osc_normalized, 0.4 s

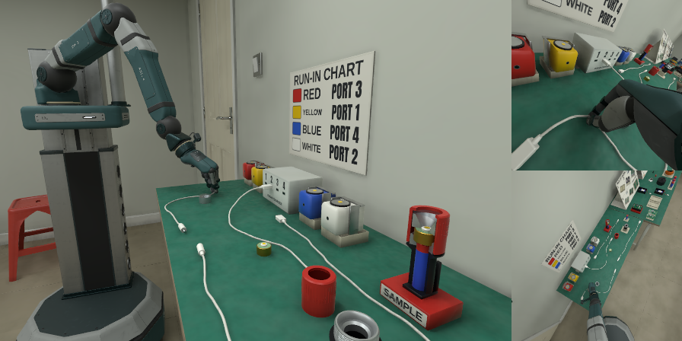R 410 487 818, -14 26 -96, 86 51 1, 0, tips 16 40 124, 18 50 125, 7 45 63. Base. Camera 1272 363 1060, -94 28 -21, 29 96 -1

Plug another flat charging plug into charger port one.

[0.008, -0.012, -0.001, -0.052, -0.027, 0.060, 1.00, 0.000, 0.000, 0.000, 0.000, 0.000, 0.000, 0.000, 0.000, 0.000, 0.000, 0.000, 0.000]
